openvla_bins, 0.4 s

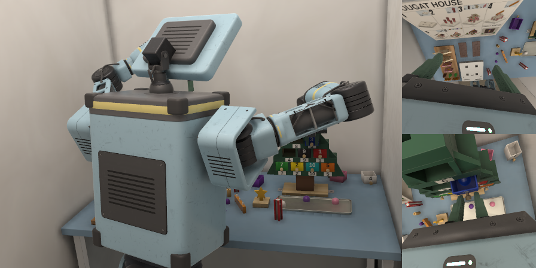R 420 29 1639, 21 66 72, 96 0 -29, 22. L -91 -164 1811, 8 96 28, 83 9 -55, 110. Base. Camera 765, -8 -96 -28

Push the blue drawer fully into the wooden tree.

130 127 134 128 128 128 52 128 128 128 128 128 128 255 128 128 128
